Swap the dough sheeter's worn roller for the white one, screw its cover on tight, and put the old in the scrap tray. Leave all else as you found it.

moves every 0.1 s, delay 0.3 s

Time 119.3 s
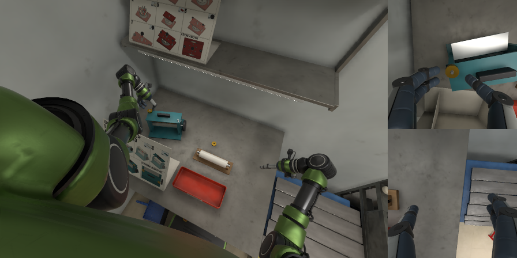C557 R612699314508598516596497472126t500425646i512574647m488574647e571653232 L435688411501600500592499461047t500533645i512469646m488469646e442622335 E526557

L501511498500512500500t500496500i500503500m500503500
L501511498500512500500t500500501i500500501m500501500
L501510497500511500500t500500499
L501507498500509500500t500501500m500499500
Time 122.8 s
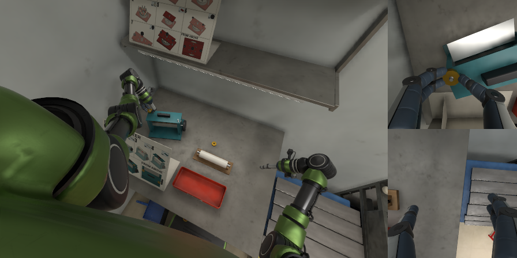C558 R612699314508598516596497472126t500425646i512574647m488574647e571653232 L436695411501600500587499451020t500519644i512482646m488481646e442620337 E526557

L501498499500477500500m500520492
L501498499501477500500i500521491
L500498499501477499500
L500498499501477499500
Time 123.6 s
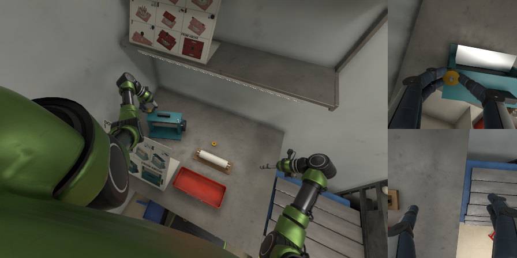C557 R612699314508598516596497472126t500425646i512574647m488574647e571653232 L436695411501600500600499503020t500519644i512482646m488481646e443630327 E526557

L500498499500477500500
L500498498501477500500
L500498498501477500500
L500498498501477500500
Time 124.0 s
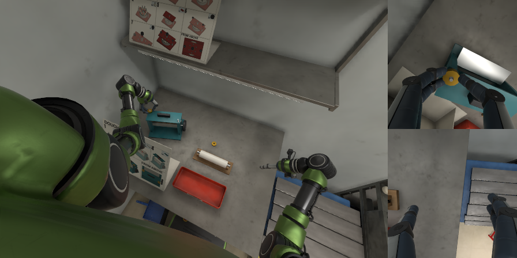C557 R612699314508598516596497472126t500425646i512574647m488574647e571653232 L436695410501600500595499530020t500519644i512482646m488481646e444634322 E526557

L500498498500477500500
L500498498500477500500
L501498498500477500500
L501498498501477500500t500473487i500524490m500523491
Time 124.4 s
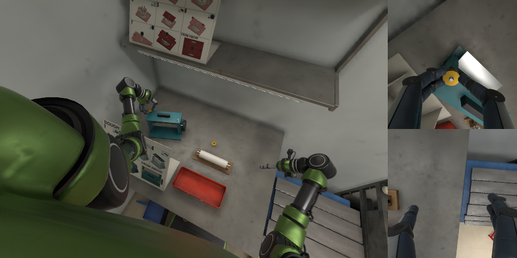C558 R612699314508598516596497472126t500425646i512574647m488574647e571653232 L436695410501600501585499552020t500519644i512482646m488481646e445637318 E526557

L501498498501477500500t500470484i500527488m500525489
L500498498501477500500t500469483i500528487m500527488
L500498498500477500500t500467481i500529486m500528487
L500498498500477500500
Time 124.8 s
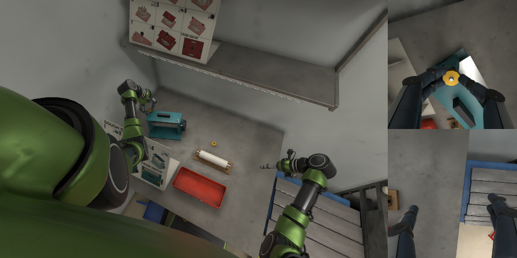C558 R612699314508598516596497472126t500425646i512574647m488574647e571653232 L436695410501600501568499573020t500519644i512482646m488481646e447640314 E526557

L500498498500477500500
L501498498500477500500
L501498498500477500500
L501498498500477500500
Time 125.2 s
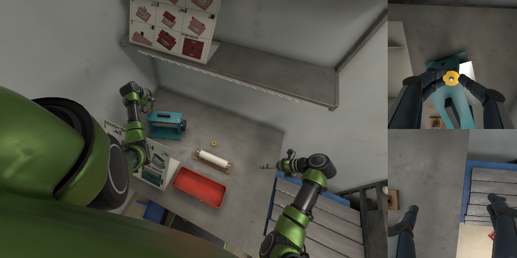C558 R612699314508598516596497472126t500425646i512574647m488574647e571653232 L436695410501600501546499589019t500519644i512482646m488482646e449642311 E526557

L500498498501477501500
L501498498500480501500
L501498498500483501500
Lt500470485i500526488m500525489
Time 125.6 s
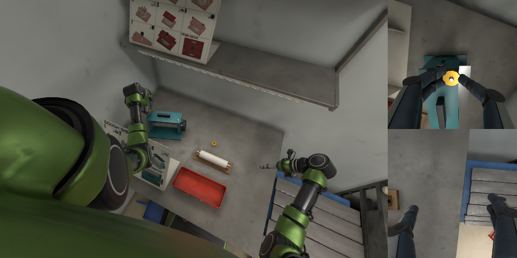C558 R612699314508598516596497472126t500425646i512574647m488574647e571653232 L436695410501600501517499599019t500519644i512482646m488482646e451644309 E526557

L501498498501495500500t500467482i500529486m500527487
hold
Lt500469483i500527487m500526488
L501498498500500500500t500475488i500523490m500521491
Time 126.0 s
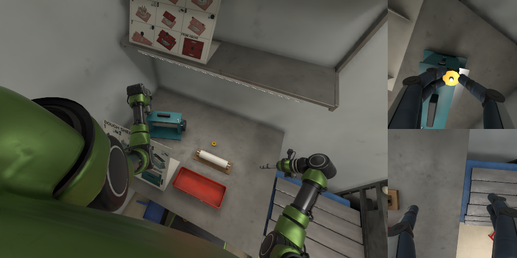C558 R612699314508598516596497472126t500425646i512574647m488574647e571653232 L436695410500600501499499600019t500519644i512482646m488482646e452644308 E526557

Lt500472486i500525489m500524490
Lt500485494i500513495m500512495
Lt500499500i500501500m500501500
Lt500501500i500499500m500499500
Lt500502500i500498500m500498500
Lt500503500i500497500m500497500
Lt500507500i500491500m500492500
Lt500509500i500490499m500492500
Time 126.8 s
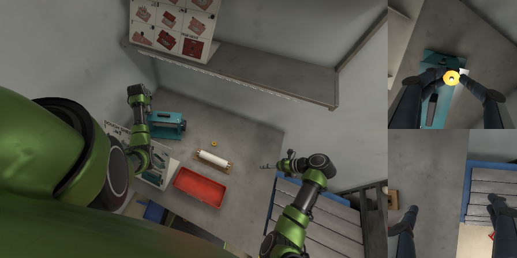C557 R612699314508598516596497472126t500425646i512574647m488574647e571653232 L436694410500600501499499600025t500522645i512480647m488479646e452644308 E526557

Lt500506500
Li500497500
hold
L500499498500504500500
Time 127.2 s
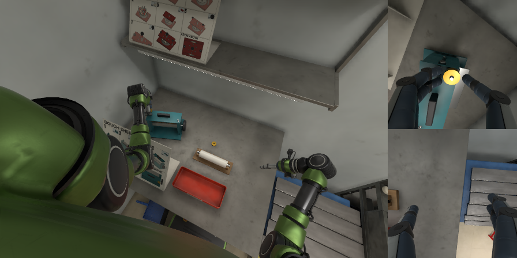C557 R612699314508598516596497472126t500425646i512574647m488574647e571653232 L436694410500600501499499600041t500530645i512471646m488472646e452644308 E526557

L500499498500511500500i500501500
L500499498500522500500
L500499498500531500500
L500499499500537500500
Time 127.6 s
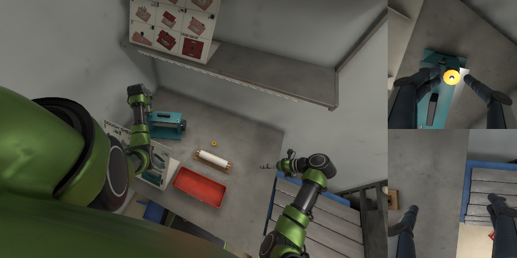C557 R612699314508598516596497472126t500425646i512574647m488574647e571653232 L436694410500600501503499600042t500530645i512470647m488471646e452644308 E526557

L500498499500540500500
L500498499501541499500
L500498499501542499500
L500499499500542499500
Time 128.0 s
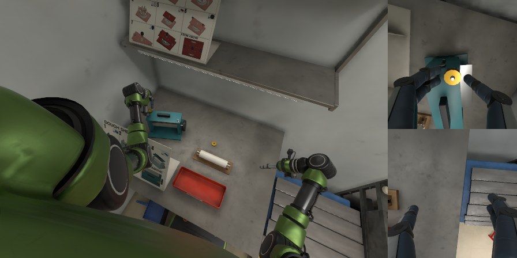C557 R612699314508598516596497472126t500425646i512574647m488574647e571653232 L436695410500600500541500591042t500530645i512471646m488471646e450643311 E526557

L500499499500542500500
L500498499500541500500
L500498499500541500500
L500498499500541499500
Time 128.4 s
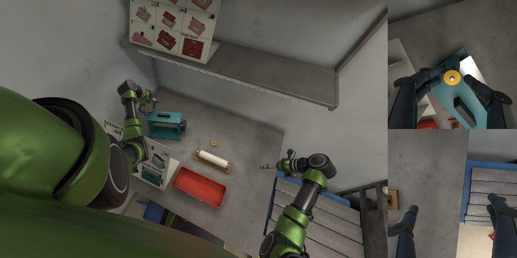C557 R612699314508598516596497472126t500425646i512574647m488574647e571653232 L436695410500600501579499561042t500530645i512471646m488471646e446639317 E526557

L500499499500541499500
L501499499500541499500
L501499498500541500500
L501498498500542500500
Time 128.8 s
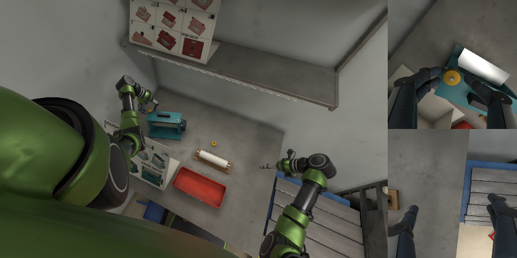C557 R612699314508598516596497472126t500425646i512574647m488574647e571653232 L435695410501600501599499517042t500530645i512471646m488471646e443632325 E526557

L501498498500542500500
L501497499500538500500
L502498498500531500500
L501498497500521500500
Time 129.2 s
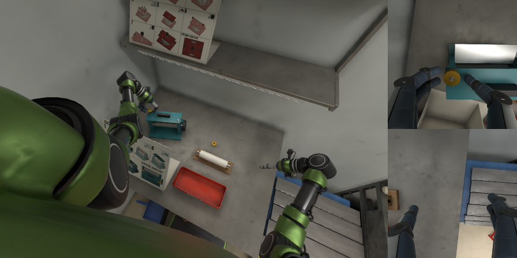C557 R612699314508598516596497472126t500425646i512574647m488574647e571653232 L435695411501600500595499468042t500530645i512471646m488471646e442623334 E526557

hold
hold
L501498498500501501500
hold
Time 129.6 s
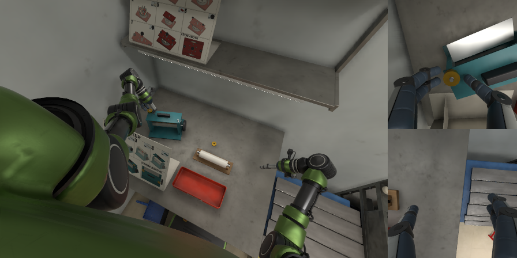C558 R612699314508598516596497472126t500425646i512574647m488574647e571653232 L436695411502600500582499443042t500530645i512471646m488471646e442617339 E526557

hold
L501499498500500500500t500497500i500504500m500504500
Lt500496500i500505500m500505500
Li500505500
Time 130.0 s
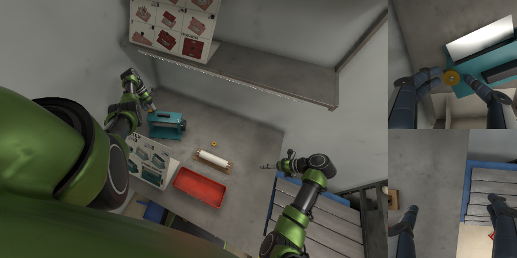C557 R612699314508598516596497472126t500425646i512574647m488574647e571653232 L436694411501600500581499441042t500530645i512471646m488471646e442617339 E526557

L500498498t500496500i500505500m500505500
Lt500496500i500505500m500504500
Li500505500m500504500
Lt500496500i500505500m500504500
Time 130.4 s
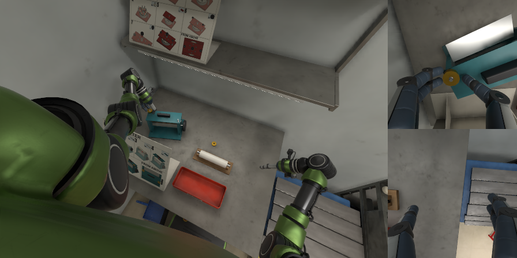C558 R612699314508598516596497472126t500425646i512574647m488574647e571653232 L436695411501600500581499441033t500526645i512476646m488476646e442617339 E526557

Li500499500m500505500
Lt500496501i500499500m500500501
Lt500495498i500506498m500505498
Lt500482492i500517494m500515494
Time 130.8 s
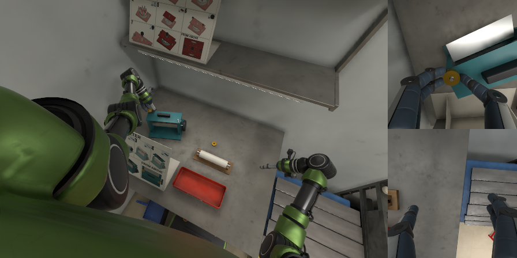C558 R612699314508598516596497472126t500425646i512574647m488574647e571653232 L436694411501600500581499441025t500522645i512479647m488480647e442617339 E526557

Lt500480490i500519493m500518492
L501498498500499500500t500479490i500519493m500519492
L500498498500495500500t500478489i500520492m500520492
L501498498500491500500t500477489i500520492m500520492
L501497498500485500500i500521492m500521492
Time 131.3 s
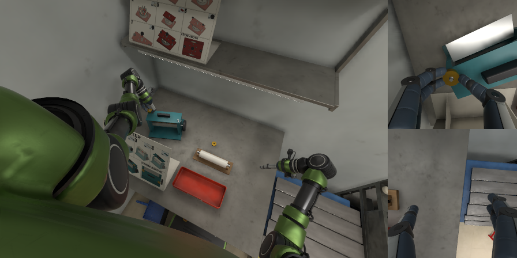C558 R612699314508598516596497472126t500425646i512574647m488574647e571653232 L436695411501600500581499441021t500519644i512481646m488481646e442617339 E526557

L501497498500480500500t500476489
L501497499500478500500t500476488i500522491m500522491
L500498498500477500500t500475488
L501497498500477499500t500474487i500523491m500523490
